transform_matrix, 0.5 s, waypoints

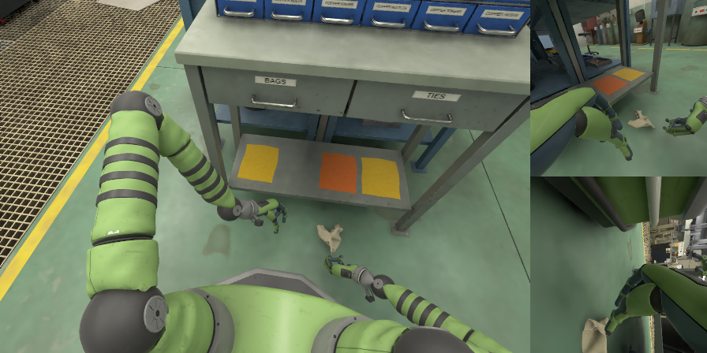R 438 -233 100, 72 7 -69, -14 99 -5, 16, tips 17 19 147, 15 66 144, 6 34 81. L 459 20 305, -14 -40 -90, -86 50 -9, 19, tips 16 -17 147, 15 -66 144, 6 -36 77. Camera 43 10 1219, 56 9 -82, 15 -99 0
right matrix: -0.684 -0.138 0.716 0.438 -0.130 0.989 0.066 -0.233 -0.718 -0.048 -0.695 0.100; gripper: 0.016; thumb: 0.017 0.019 0.147; index: 0.015 0.066 0.144; middle: 0.006 0.034 0.081
left matrix: -0.486 -0.863 -0.140 0.459 -0.768 0.498 -0.404 0.020 0.418 -0.089 -0.904 0.305; gripper: 0.019; thumb: 0.016 -0.017 0.147; index: 0.015 -0.066 0.144; middle: 0.006 -0.036 0.077

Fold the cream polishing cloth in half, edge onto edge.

right matrix: -0.630 -0.145 0.763 0.441 -0.170 0.984 0.047 -0.229 -0.758 -0.100 -0.645 0.049; thumb: 0.015 0.016 0.146; middle: 0.006 0.034 0.082
left matrix: -0.486 -0.863 -0.140 0.459 -0.768 0.498 -0.403 0.020 0.418 -0.089 -0.904 0.296; thumb: 0.015 -0.017 0.146; index: 0.015 -0.065 0.143; middle: 0.006 -0.036 0.078
